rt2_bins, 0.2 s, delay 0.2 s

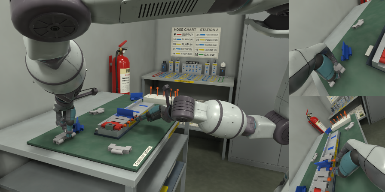R 563 112 63, 80 44 -42, 37 -90 -24, 12, tips 21 35 153, 23 80 154, 9 54 93. L 698 408 39, 0 0 -100, -99 13 0, 10, tips 21 -35 153, 24 -77 155, 9 -54 88. Base. Camera -131 793 424, 68 -69 -25, -71 -71 2

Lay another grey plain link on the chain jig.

0 130 129 128 128 128 128 227 128 128 128 128 128 128 128 128 128 128 128 135 128 128 128 255 128 128 128 128 128 128 128 128 127 128 128 128
